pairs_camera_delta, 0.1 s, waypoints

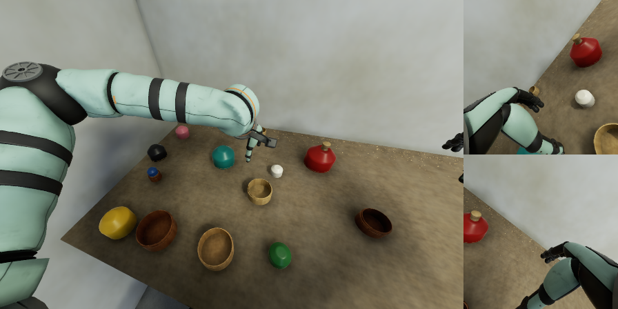R 433 12 295, 4 71 70, 56 -60 58, 81, tips 13 -10 103, 18 89 104, 3 89 105. L 63 -13 464, 3 71 70, -42 65 -64, 63, tips 13 -2 105, 20 -77 106, 5 -77 105. Base. Head 12 32. Camera 434, -5 -71 -70

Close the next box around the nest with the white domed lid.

R: position x=+0 y=+0 z=+0 rotation rx=-0.1 ry=-0.3 rz=-0.6 thumb thumb_x=+0 thumb_y=+0 thumb_z=+0 | L: position x=+48 y=+3 z=+4 rotation rx=+0.2 ry=+3.5 rz=+2.8 grip=+1 thumb thumb_x=+0 thumb_y=+0 thumb_z=+0 index index_x=+0 index_y=+0 index_z=+0 middle middle_x=+0 middle_y=+0 middle_z=+0 | base forward=+0 left=+0 turn_left=+0.1 | head pan=+0.7 tilt=+0.6
